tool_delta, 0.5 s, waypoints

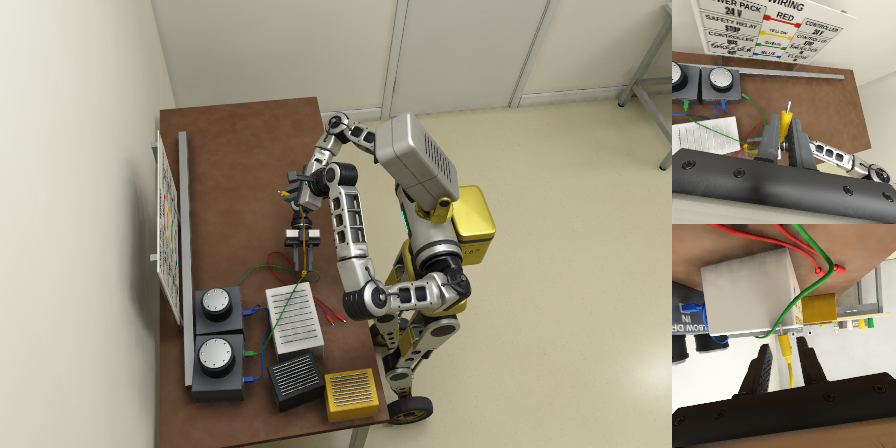R -32 1567 957, 7 35 -93, 99 11 11, 31. L -66 1167 931, -60 74 31, 16 -26 95, 12. Base. Camera 1704, 4 81 58, 100 -5 0

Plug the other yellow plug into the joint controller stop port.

R501499513500501501503 L499500500500500500488 B500500500
